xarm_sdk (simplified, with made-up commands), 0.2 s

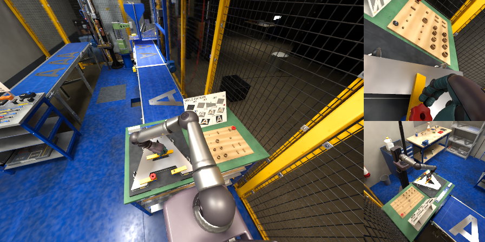R 498 156 91, 0 1 -100, -24 -97 -1, 47, tips 15 16 124, 24 78 125, 7 78 125, -10 40 66, -22 39 60. Base. Camera 20 132 897, 66 -20 -72, -29 -96 0
arm.set_servo_cartesian([497.9, 155.6, 91.2, -179.5, 0.0, -13.9])
arm.set_gripper_position(417)
arm.move_thumb(14.7, 15.7, 124.0)
arm.move_index(23.7, 77.7, 125.4)
arm.move_middle(6.5, 78.0, 125.5)
arm.move_ring(-9.6, 40.2, 65.8)
arm.move_little(-21.7, 39.2, 59.8)
base.move(0.0, 0.0, 0.0)

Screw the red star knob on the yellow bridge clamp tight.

arm.set_servo_cartesian([497.9, 155.4, 92.5, -180.2, -0.3, 23.2])
arm.set_gripper_position(414)
arm.move_thumb(14.6, 16.0, 124.0)
arm.move_index(23.7, 77.3, 125.4)
arm.move_middle(6.5, 77.9, 125.5)
arm.move_ring(-9.6, 40.2, 65.5)
arm.move_little(-21.5, 39.2, 59.9)
